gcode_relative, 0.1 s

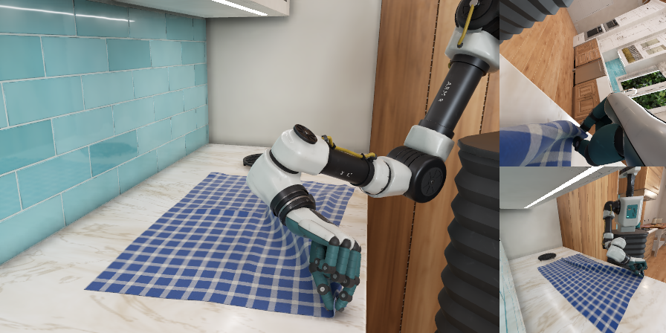R 461 -74 24, 32 44 -84, -49 83 26, 0, tips 16 41 123, 16 54 124, 7 45 63, -10 43 56, -22 42 51. Camera 825 321 376, -47 -84 -27, -87 49 0

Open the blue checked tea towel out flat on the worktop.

M100 (thumb) -1.0 -10.5 2.5
M100 (index) -1.5 9.5 2.5
M100 (middle) 0.0 -1.0 3.1
M100 (ring) 0.0 -1.1 3.6
M100 (little) 0.5 -1.0 2.1
